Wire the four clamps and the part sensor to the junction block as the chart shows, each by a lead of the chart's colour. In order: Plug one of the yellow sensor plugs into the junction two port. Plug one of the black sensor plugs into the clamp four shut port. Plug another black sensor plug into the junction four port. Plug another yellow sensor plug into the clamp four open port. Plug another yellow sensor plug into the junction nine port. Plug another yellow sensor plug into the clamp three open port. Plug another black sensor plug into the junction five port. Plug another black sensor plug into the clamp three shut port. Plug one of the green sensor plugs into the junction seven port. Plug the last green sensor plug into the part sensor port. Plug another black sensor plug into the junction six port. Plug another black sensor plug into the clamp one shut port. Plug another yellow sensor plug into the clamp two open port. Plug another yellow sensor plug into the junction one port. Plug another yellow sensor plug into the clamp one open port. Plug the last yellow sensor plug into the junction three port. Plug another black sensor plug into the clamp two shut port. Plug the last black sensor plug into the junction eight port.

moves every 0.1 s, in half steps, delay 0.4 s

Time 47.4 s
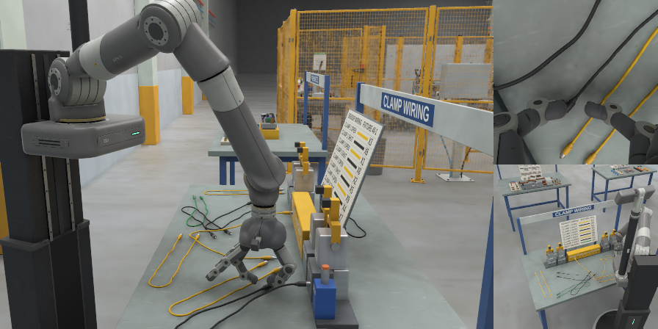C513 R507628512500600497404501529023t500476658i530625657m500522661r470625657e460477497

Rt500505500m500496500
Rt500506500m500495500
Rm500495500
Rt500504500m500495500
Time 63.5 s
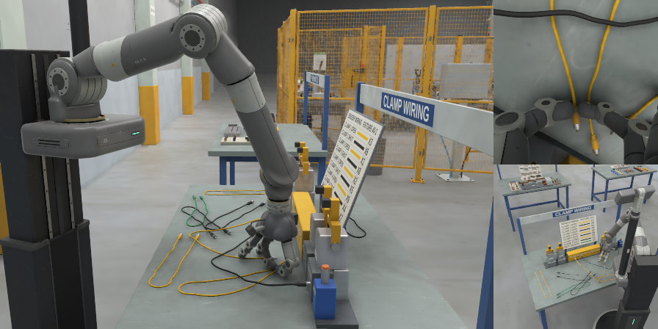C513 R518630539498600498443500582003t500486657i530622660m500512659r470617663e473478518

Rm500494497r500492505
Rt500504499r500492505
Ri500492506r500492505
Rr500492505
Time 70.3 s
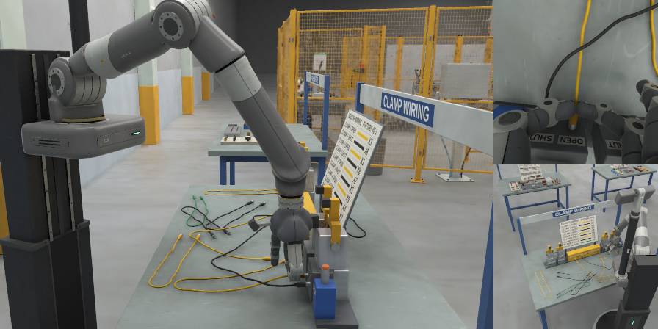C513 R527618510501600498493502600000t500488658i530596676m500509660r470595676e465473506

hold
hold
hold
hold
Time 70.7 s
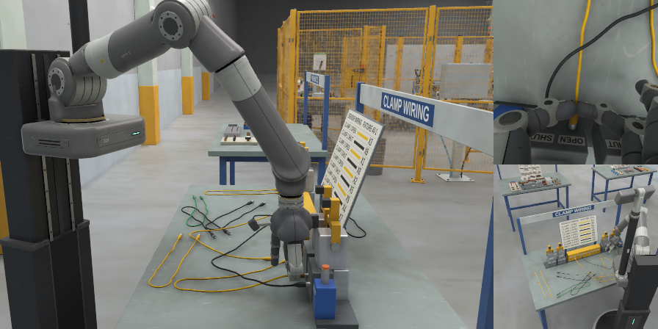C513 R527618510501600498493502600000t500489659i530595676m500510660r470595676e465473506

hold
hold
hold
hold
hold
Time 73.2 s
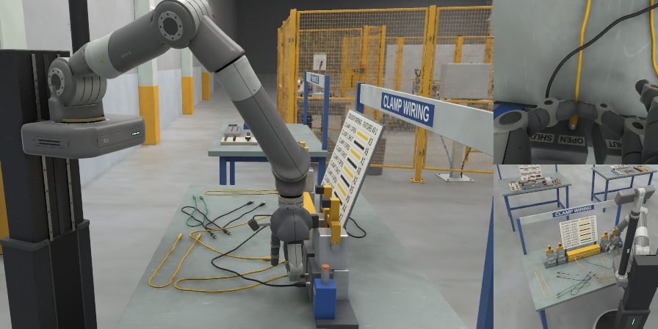C513 R527618510501600498493502600000t500489659i530595676m500510660r470595676e465473506

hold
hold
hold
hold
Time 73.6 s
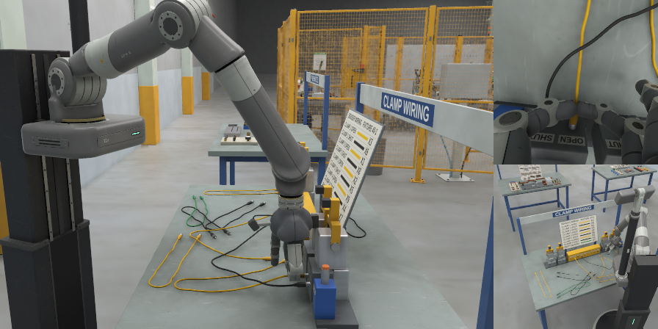C513 R527618510501600498493502600000t500489659i530595676m500510660r470595676e465473506

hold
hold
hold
Rm500479486
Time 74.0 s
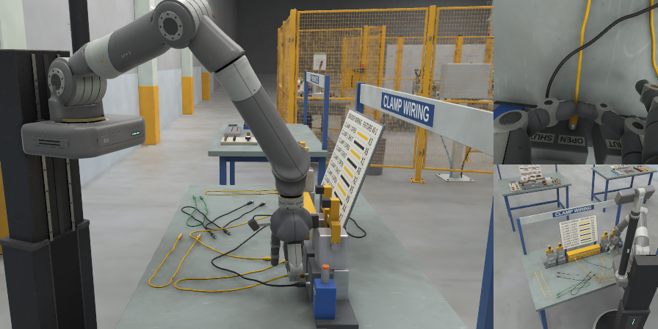C513 R527618510501600498493502600000t500489659i530595676m500510660r470595676e465473506

Rt500510493i500507497m500484490r500506497
Rt500501497i500517491m500496496r500519489
Rt500494499i500522487m500505499r500521487
Rt500493500i500519488m500507500r500521486
Rt500493500i500514489m500508501r500514490
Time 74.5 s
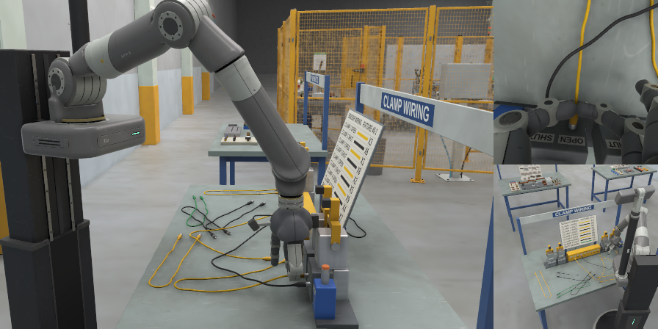C513 R527618510501600498493502600000t500489659i530595676m500510661r470595676e465473506

Rt500496500m500504501
Rt500499500i500504496m500501500
Ri500504496
Ri500505496
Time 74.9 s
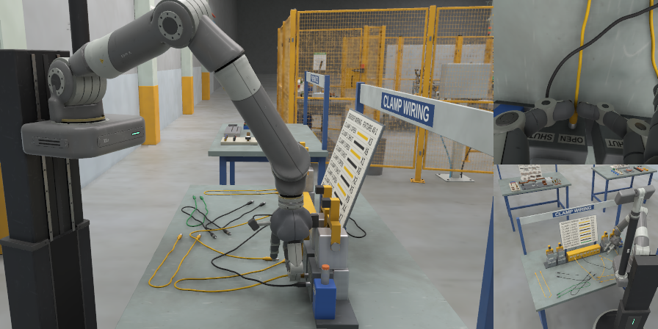C513 R527618510501600498493502600008t500484658i530619662m500514660r470620661e465473506

hold
Ri500503497
R498498501
R490480507
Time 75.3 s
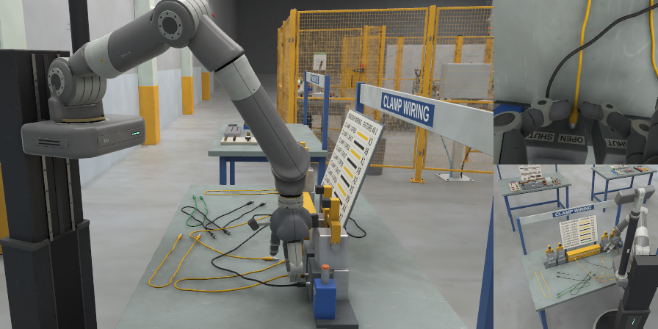C513 R527618510502600498493502600012t500481658i530621660m500517660r470625657e465473506

R480462515
R473460542
R468470573501500502500t500497500m500503500
R473484593500500504500t500495500m500504500
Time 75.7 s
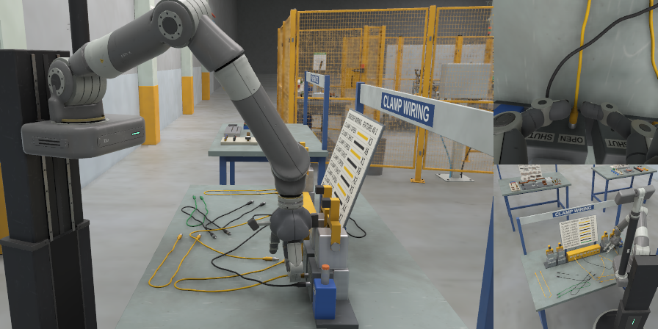C513 R526617510501600498493502600012t500481658i530625657m500517660r470625657e464471507

R476496600m500504500
R476502604500500504500
R475502603500500504500
R476506600
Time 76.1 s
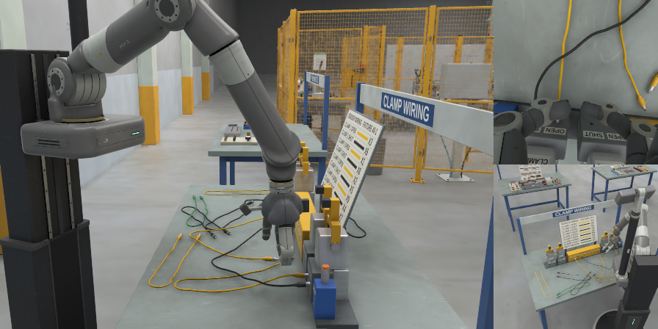C513 R520610522501600499493502600015t500480658i530625656m500518660r470625657e463461515

R479508592501500502500
R482514569
R489520540
R493516518
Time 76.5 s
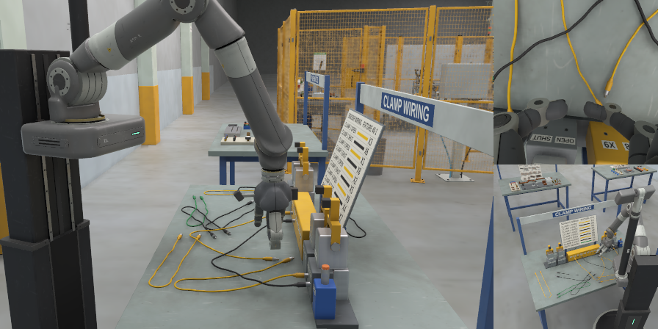C513 R515610545499600498493502600021t500477658i530625656m500521660r470625657e468458530

hold
hold
hold
R507520497
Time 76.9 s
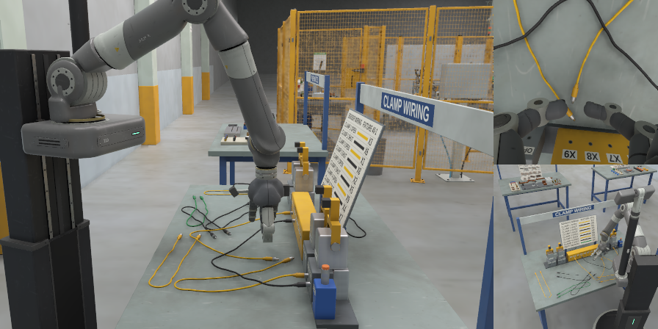C513 R512614558498600498494502600022t500477658i530625656m500521660r470625657e471460538

R514542496501502502500
R514552496501504502500
R511550495500504500500
R506540498499502498500
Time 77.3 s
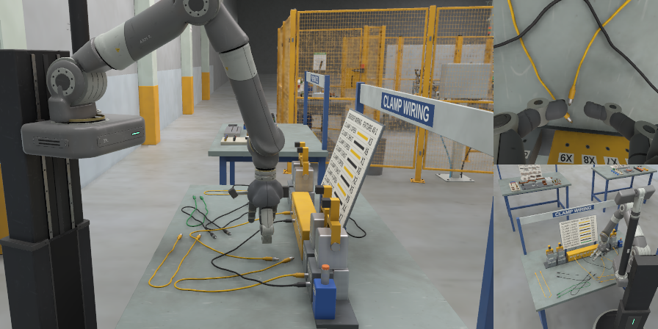C513 R512614558498600498493501600022t500477658i530625656m500521660r470625657e472461538

R502530499
R500516500
hold
hold
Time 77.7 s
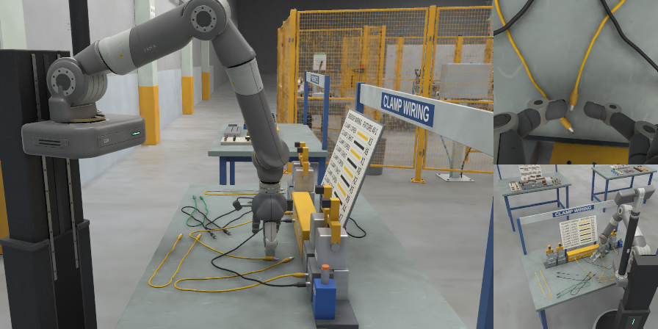C513 R515625557497600499496501600022t500477658i530625656m500521660r470625657e476471538

Rt500506500m500496500
Rt500507500m500495500
Rm500495500
Rt500504500m500495500
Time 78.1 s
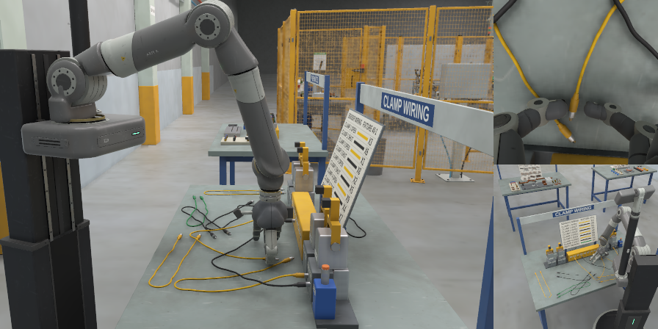C513 R515628557497600499496501600022t500477658i530625656m500521660r470625657e477473539

Rt500503500m500495500
Rt500503500m500495500
Rt500504499m500495500
Rt500500499m500499499
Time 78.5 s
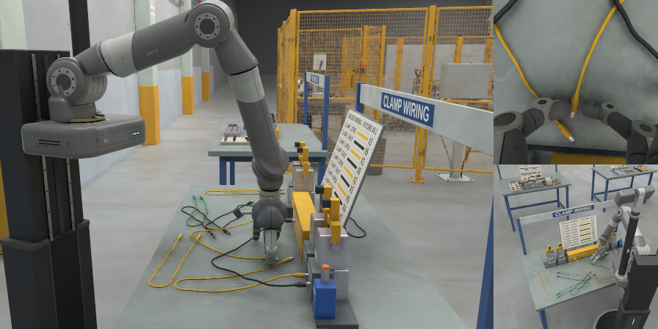C513 R515628557497600499496501600011t500483658i530625656m500516660r470625657e477472539

Rt500502498i500498502m500495497r500499501
Rt500504497i500493506m500492496r500495504
Rt500506497i500493506m500491496r500491507
Ri500492506r500492506
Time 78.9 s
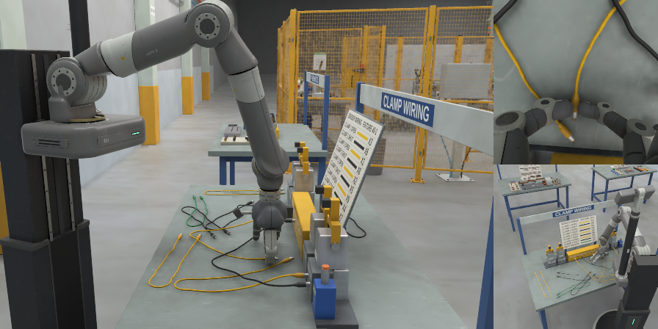C513 R515628557498600499496501600004t500485659i530625656m500512661r470625657e477472539

Ri500492506m500491495r500492506
Ri500492506r500492505
Ri500492505r500492505
Ri500492505r500492505
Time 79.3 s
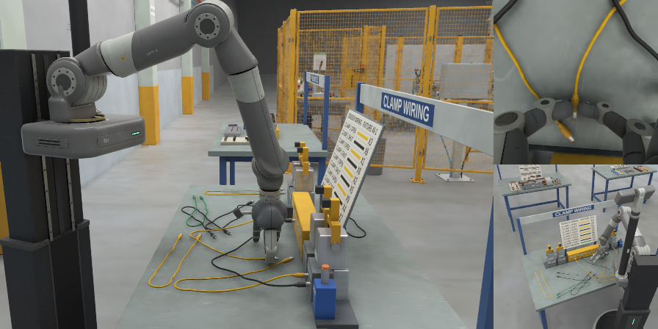C513 R515628557498600499496501600004t500485659i530619662m500512661r470618663e477472539

Ri500492505r500492505
Ri500492505r500492505
Ri500492505r500492505
Ri500492505r500492505
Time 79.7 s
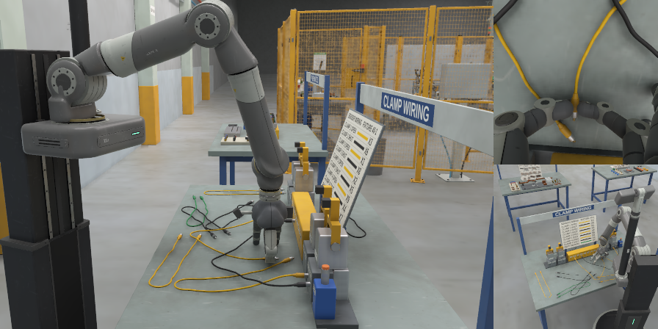C513 R515628557498600499496501600004t500485659i530610668m500512661r470610668e477472538

R496500502
R489496509
R478496520496502502500i500496502r500495502
R469498533496502502500
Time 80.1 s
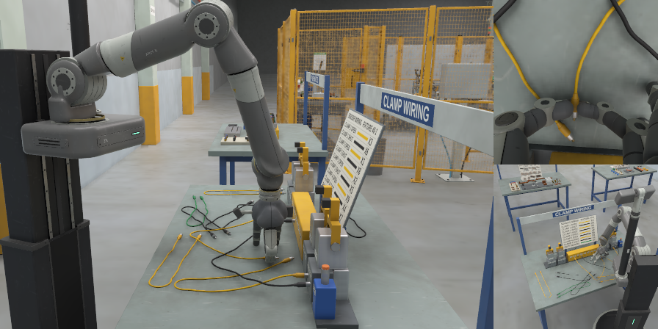C513 R515628557498600500496500600004t500485659i530606671m500512661r470605671e477472537

R468502536497502499500i500498500r500497501
R473508529497502499500i500498501r500496502
R484510518t500505497i500500499m500492496r500498501
R491510508t500500498i500506497m500498497r500506497
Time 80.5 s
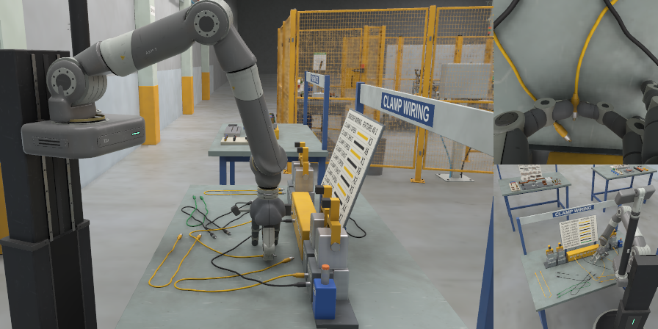C513 R512627560497600500497500600004t500485659i530600674m500512661r470599674e476470542

Rt500494500i500511494m500506499r500512494
Rt500492500i500517490m500509499r500523485
Rt500493500i500514490m500509501r500520486
Ri500515488r500515488
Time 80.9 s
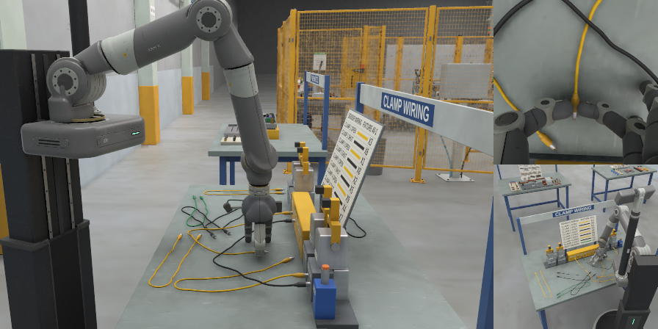C513 R508627566498600500499500600004t500485659i530599674m500512661r470598675e477469546

R502500499498500501500r500507494
Rr500502498
Ri500503497
hold
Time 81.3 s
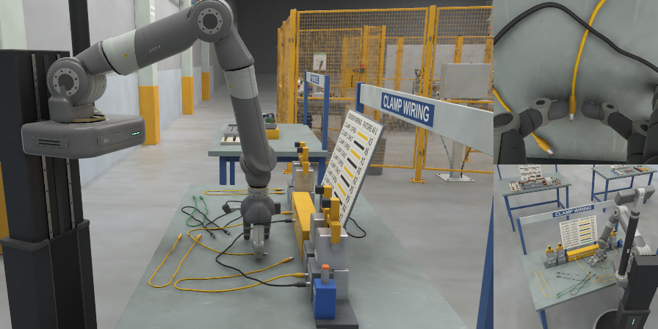C513 R507628566498600499498501600019t500478658i530617664m500520660r470621660e477469548

R503488497
R509468492i500503497
R518456486500498500500
R525460478500492500500
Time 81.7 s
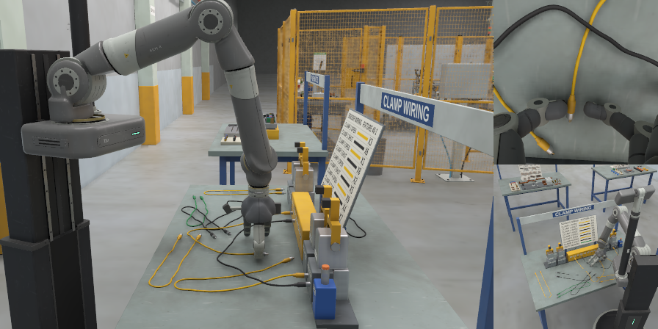C513 R508628566497600498498502600021t500476658i530624658m500521660r470625657e477470549

R539464470500480500500
R553464462501462502500
R556470458501458502500
R547482462500468500500
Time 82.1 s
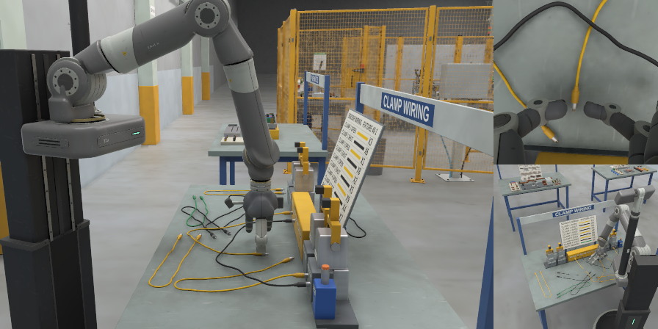C513 R510621564498600498497502600022t500476658i530622659m500521660r470625657e474464543

R529494476500482500500
R512498493
hold
hold
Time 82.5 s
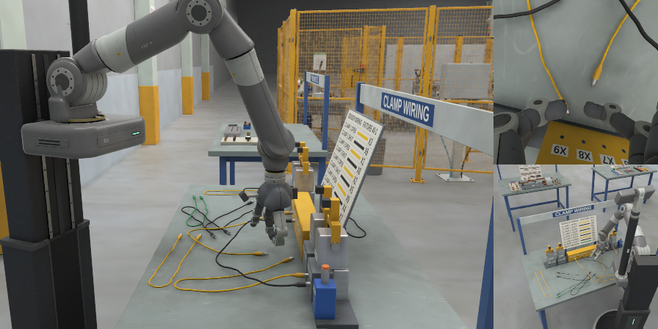C513 R521614555498600498471502596022t500476658i530622659m500521660r470625657e472466531

R500500500
hold
hold
hold
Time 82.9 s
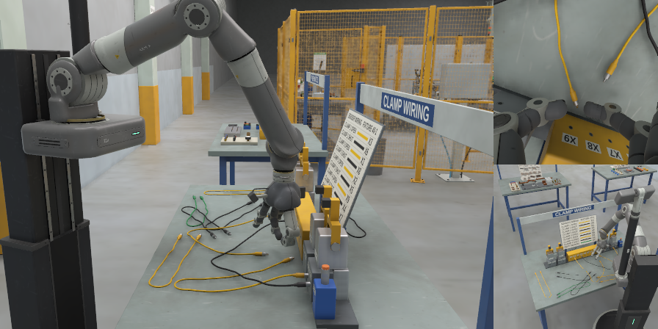C513 R523614553497600498466501594022t500476658i530622659m500521660r470625657e472466530

hold
hold
hold
hold
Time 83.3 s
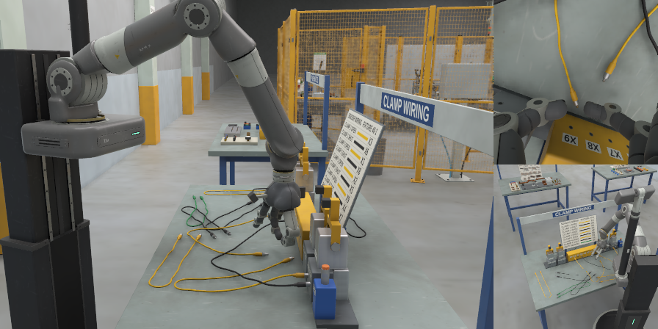C513 R523614553498600497466502594022t500476658i530622659m500521660r470625657e472466530

R501524497500494500500
R501548493500490500500
R501558493500490500500
R499554494502492499500
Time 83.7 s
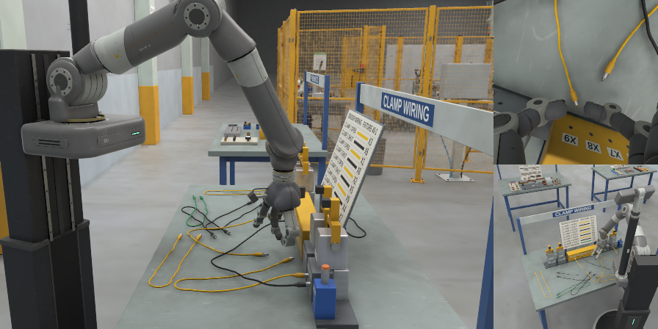C513 R523614553498600497466502594022t500476658i530622659m500521660r470625657e472466530

R498544496501494497500
R499532498499498498500
R501518502
R500506500
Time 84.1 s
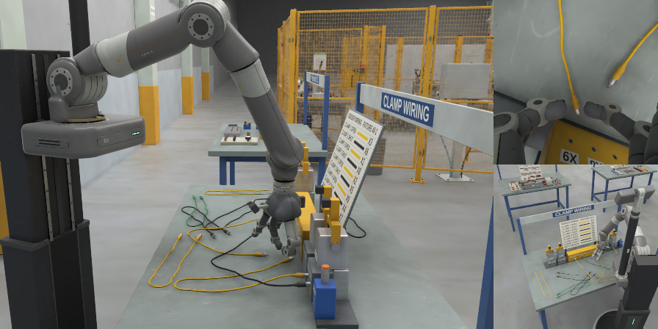C513 R523624552497600498460501592022t500476658i530622659m500521660r470625657e476476529

Rt500501500
Rt500504500i500502498m500496500
Rt500505500m500495500
Rm500495500
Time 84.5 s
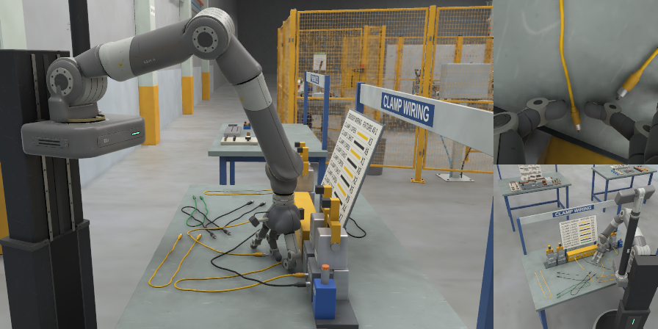C513 R523630552498600497459502591021t500476658i530622659m500521660r470625657e477479530

Rt500504500m500495500
Rm500495500
Rt500503500m500495500
Rt500504500m500495500
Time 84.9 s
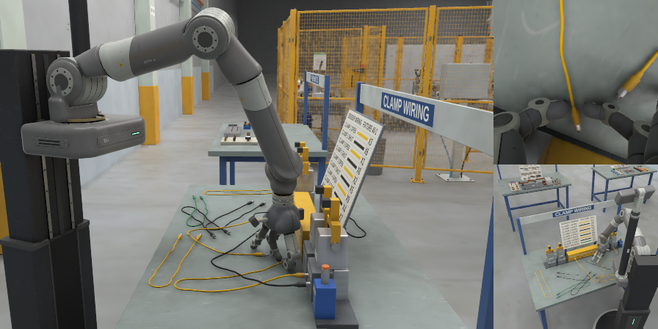C513 R523630552498600497459502591014t500480658i530622660m500517660r470625657e477479530

Rt500504500m500495500
Rt500504500m500496500
Rt500501499m500498499r500499501
Rt500503498i500500499m500494497r500495504
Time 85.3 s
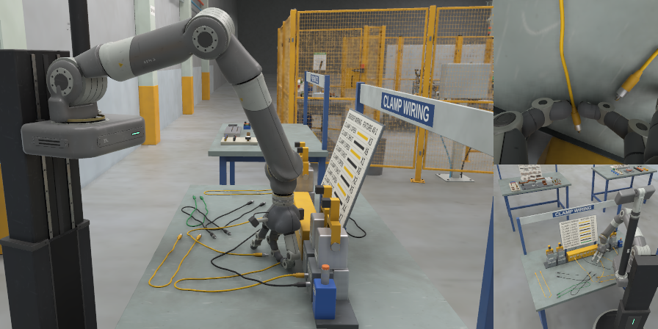C513 R523630552498600497459502591006t500483658i530622660m500512660r470625657e477479530

Rt500505497i500496503m500491495r500493506
Ri500493506r500492506
Rt500504498i500492506m500494497r500492506
Rt500503499i500495504m500495498r500492506
